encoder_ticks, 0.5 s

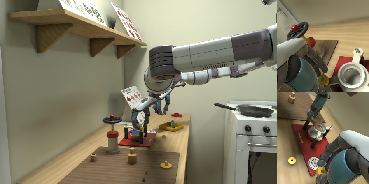R joints 73 66 -67 97 94 -50 -31, 686 -350 145, 0 0 -100, 61 79 0, 17, tips 21 39 153, 33 77 154, 8 75 154. L joints 98 8 -104 83 56 -99 133, 732 -80 116, 1 -1 -100, -57 -82 1, 32, tips 21 -32 153, 34 -84 155, 9 -84 154. Torso joints 525. Base. Camera 282 1089 457, 37 -92 -12, -93 -37 -1
2875,2801,1284,3153,3121,1477,1695,17,21,39,153,33,77,154,8,75,154,3166,2140,866,2987,2690,924,3563,32,21,-32,153,34,-84,155,9,-84,154,525,0,0,2048

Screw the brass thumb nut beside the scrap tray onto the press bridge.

2875,2802,1284,3153,3121,1477,1695,2,22,51,150,33,69,152,8,69,151,3159,2126,874,2961,2708,892,3590,32,21,-32,153,34,-84,155,9,-84,154,525,0,0,2048
